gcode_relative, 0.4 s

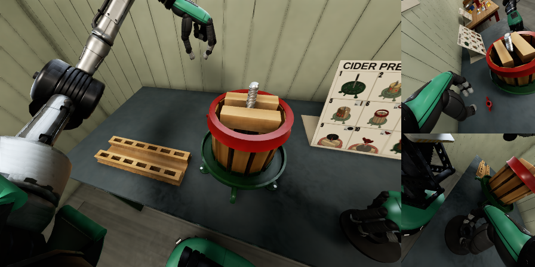R 352 -272 68, 0 0 -100, 0 100 0, 31, tips 15 22 124, 25 68 125, 6 69 125, -10 41 57, -21 41 52. L 608 230 321, 0 0 -100, -42 91 0, 26, tips 14 -22 124, 24 -62 125, 7 -62 125, -10 -42 56, -21 -41 51. Base. Camera 177 35 468, 60 32 -73, 38 -92 -9

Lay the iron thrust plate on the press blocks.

T1 G91 G1 X0.0 Y0.4 Z2.5 A0.0 B0.0 C0.0 S16.2
T1 M100 (ring) -0.3 1.2 -0.5
T1 M100 (little) -0.5 1.3 -1.2
T2 G91 G1 X0.0 Y0.0 Z0.0 A0.0 B0.0 C0.0 S25.9
